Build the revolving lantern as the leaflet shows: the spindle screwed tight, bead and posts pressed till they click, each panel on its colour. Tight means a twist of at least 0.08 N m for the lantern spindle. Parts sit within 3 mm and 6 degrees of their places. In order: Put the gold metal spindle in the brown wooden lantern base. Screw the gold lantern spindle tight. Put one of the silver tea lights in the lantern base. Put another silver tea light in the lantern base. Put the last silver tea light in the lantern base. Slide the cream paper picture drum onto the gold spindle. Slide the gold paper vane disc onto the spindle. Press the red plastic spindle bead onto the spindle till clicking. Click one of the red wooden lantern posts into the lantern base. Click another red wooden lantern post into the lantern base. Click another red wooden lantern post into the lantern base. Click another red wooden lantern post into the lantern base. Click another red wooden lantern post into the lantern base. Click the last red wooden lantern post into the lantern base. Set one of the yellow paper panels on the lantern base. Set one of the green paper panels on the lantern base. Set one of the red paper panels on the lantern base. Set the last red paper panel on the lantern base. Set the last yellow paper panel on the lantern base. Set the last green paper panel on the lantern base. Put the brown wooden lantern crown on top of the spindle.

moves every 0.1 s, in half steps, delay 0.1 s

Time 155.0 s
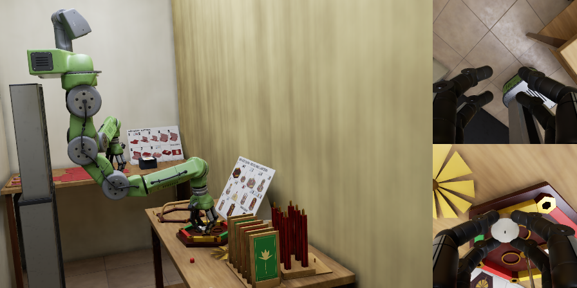C508 R483641667506599515407500536013t519486646i518515646m482514645r482487646e407585632 L361609824499600499589500454030t518523647i518477647m482477647r482523647e358560748

R496506558507458497500i501489496m501492497r501511495
R496516534506474499500t499506497i501489496m501492497r501511495
R498524513503490500500i501489496m501492497r501511495
R500520503i501489496m501492497r501511495
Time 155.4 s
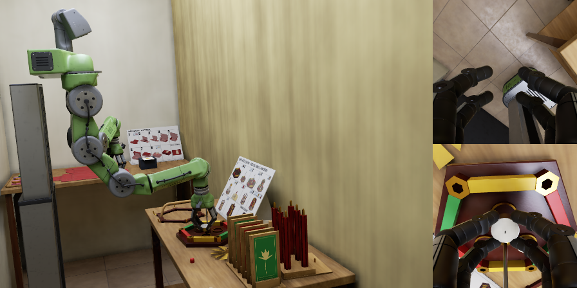C508 R482644676503598519401500515013t519486645i518515646m482514645r482487646e410584634 L362609824499600499589500454030t518523647i518477647m482477647r482523647e358560748

R501512498i502489496m502492498r501511496
R501504498500500500500i502489496m502492498r502511496
Ri502489496m502492498r502511496
Ri502489496m502492497r502511496
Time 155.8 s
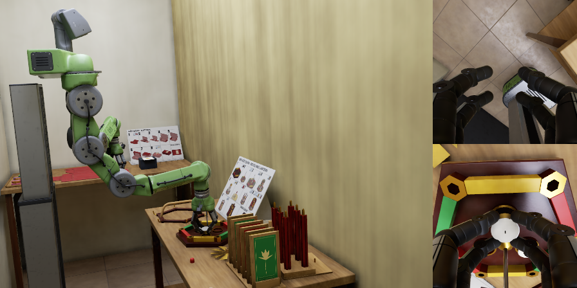C508 R483646676503598519401500515012t519487645i518515646m482514646r482487646e410584634 L362609824499600499589500454030t518523647i518477647m482477647r482523647e358560748

Ri502489496m502492497r502511495
R500500497i502489496m502492497r502511495
R501508498i502489496m502492497r502511495
R502514497i502489496m502492497r502511496
R502514497i502489496m502492497r502511496
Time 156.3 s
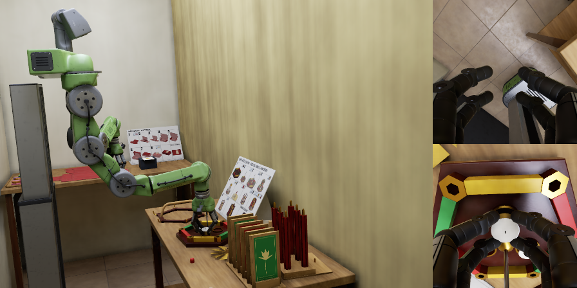C508 R483648676503598519401500515012t519487645i518515646m482514646r482487646e411585635 L361609824499600499589500454030t518523647i518477647m482477647r482523647e358560748

R500510497i502489496m502492497r502511496
R497506493i502489496m502492497r502511495
R497502491496498499500i502489496m502492497r502511495
R498504496487498501500i502489496m502492497r502511495
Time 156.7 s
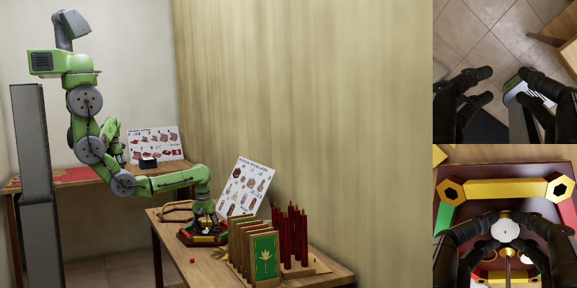C508 R483649675503598518401500514012t519487645i518515646m482514646r482487646e411585635 L361609824499600499589500454030t518523647i518477647m482477647r482523647e358560748

R500504503482500502500i502489496m502492497r502511496
R502504504481500503500i502489496m502491497r502511496
R501506506482500505500i502489496m502491497r502511496
R500504503489500502500i502489496m502491497r502511495
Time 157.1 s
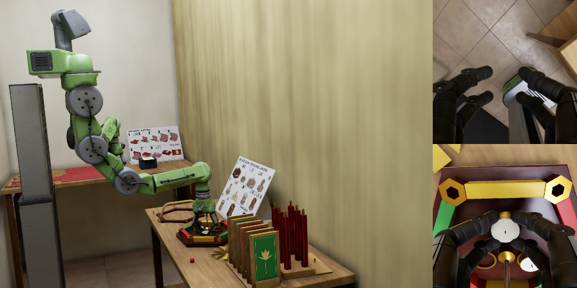C508 R483650676500600504401500514012t519487645i518515645m482514646r482487646e415583639 L361609824499600499589500454030t518523647i518477647m482477647r482523647e358560748

Ri502490496m502491497r502511495
Ri502490497m502491497r502511496
Rt498505498i502489497m502491497r502511496
Rt499504499i502492498m502493498r502508497
R500502497t500501499i501497499m501498499r501503499
R500502497500502500500t501500500i500501500m500501500r500499500
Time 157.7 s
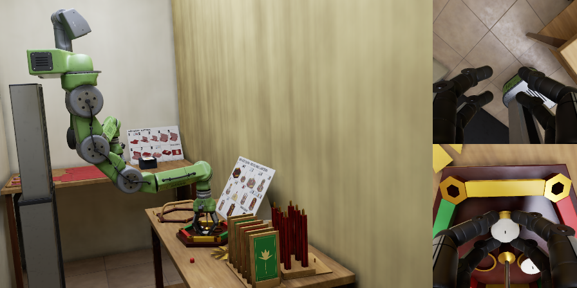C508 R483650676500600502401500514013t519486645i518515645m482514646r482487646e415582639 L361609824499600499589500454030t518523647i518477647m482477647r482523647e358560748

Rt500499500m500501500r500499500
Rt500498500i500502500m500502500r500498500
R498502496t499497500i500502500m500502500r500498500
R498498496t499493500i500507500m500507500r500492500
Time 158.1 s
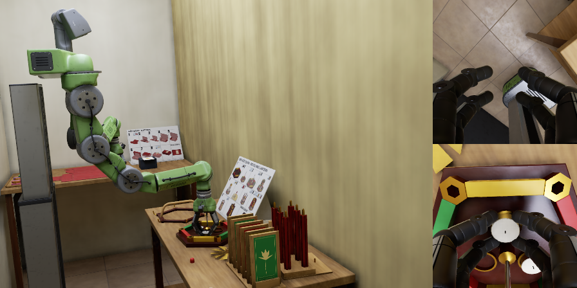C508 R483650676500600502401500515017t519484645i518517645m482516645r482484646e415582639 L362609824499600499589500454030t518523647i518477647m482477647r482523647e358560748

R499482494t499486501i500515501m500515501r500484500
R501462491t500487501i500516501m500516501r500485500
R499460477500496500500t500493501i500508501m500509501r500491500
R495468458500494500500i500501500m500502500r500498500
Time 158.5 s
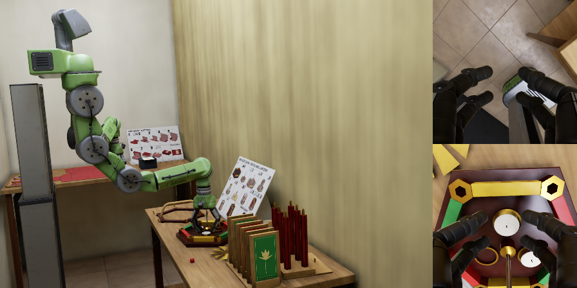C508 R483644674500600502401500514046t519470646i518532646m482531647r482470646e414582638 L362609824499600499589500454030t518523647i518477647m482477647r482523647e358560748

R494480435500494500500i500498500
R495490413500492500500m500499500
R497494400499490502500
R500496395499488502500
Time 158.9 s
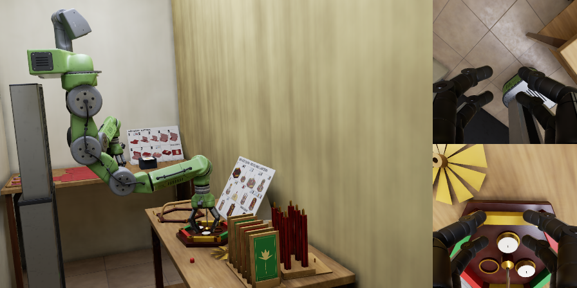C508 R483641657500600502400500508044t519470647i518530646m482530647r482470646e409583632 L361609823500600499589500454030t518523647i518477647m482477647r482523647e358560748

R500498395497488500500
R498498394497488500500
R497498393498490499500
R498500391498490499500
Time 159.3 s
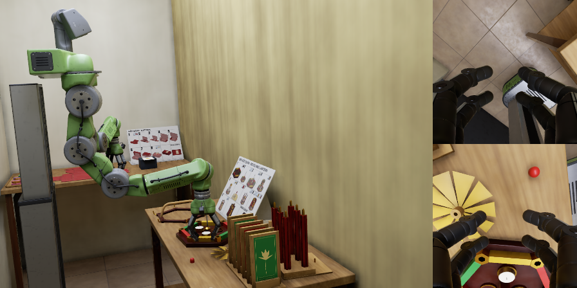C508 R483641635500600502400500499044t519470647i518530646m482530647r482470646e406583626 L362609824499600499589500454030t518523647i518477647m482477647r482523647e358560748

R501502393497488500500
R503502395497488500500
R506502397498488499500
R506504397498488499500
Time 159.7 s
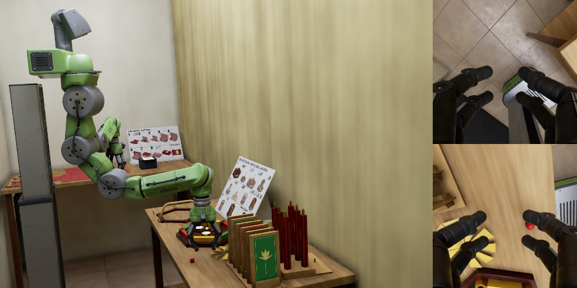C508 R484641612500600502400500490043t519470647i518530646m482530647r482470646e408582622 L362609823499600499589500454030t518523647i518477647m482477647r482523647e358560748

R504504396497488500500
R504504396497490500500
R504504396498490499500
R504504396498488499500
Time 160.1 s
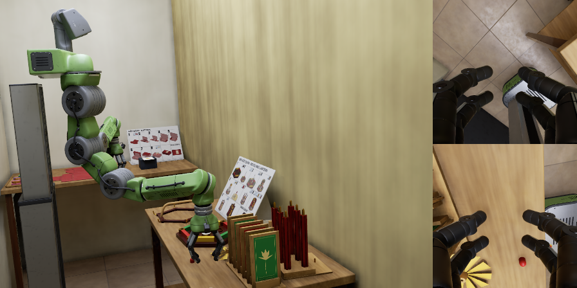C508 R485642590500600501402500482043t519470647i518530646m482530647r482470646e413580615 L362609823499600499589500454030t518523647i518477647m482477647r482523647e358560748

R503504395497488500500
R504504396497488500500
R505502406498490499500
R503502419498490499500
